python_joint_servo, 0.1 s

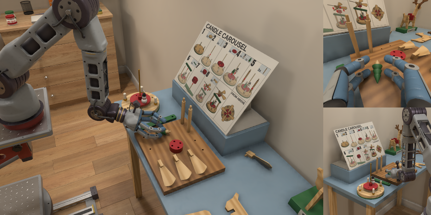R joints 31 47 138 -1 -76 90, 794 -293 60, 82 -46 -33, -49 -87 0, 32, tips 18 -24 147, 18 24 146, -18 24 146, -18 -24 146. Torso joints 380. Base. Camera 508 -951 727, 32 72 -62, 91 -41 0
arm.servo_j([0.538, 0.818, 2.413, -0.023, -1.329, 1.566])
arm.gripper.move(0.032)
arm.move_thumb(0.018, -0.024, 0.147)
arm.move_index(0.018, 0.024, 0.146)
arm.move_middle(-0.018, 0.024, 0.146)
arm.move_ring(-0.018, -0.024, 0.146)
torso.move(0.380)
base.move(0.000, 0.000, 0.000)

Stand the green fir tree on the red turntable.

arm.servo_j([0.539, 0.842, 2.406, -0.026, -1.346, 1.566])
arm.move_index(0.018, 0.024, 0.147)
arm.move_middle(-0.018, 0.025, 0.147)
